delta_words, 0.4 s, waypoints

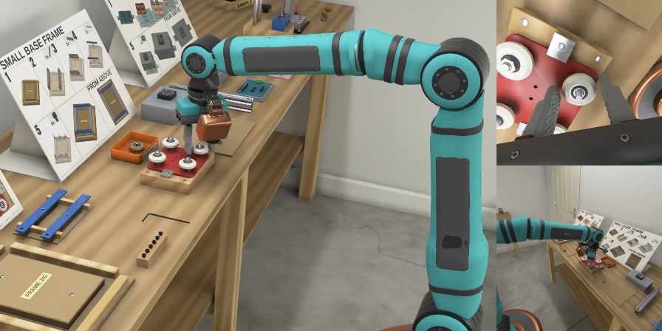R -50 883 1732, 0 100 0, 93 0 38, 48. Camera 944, 3 47 88, 100 -7 0

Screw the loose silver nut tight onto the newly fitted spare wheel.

R right 1 up 25 away 2 tipaway 0
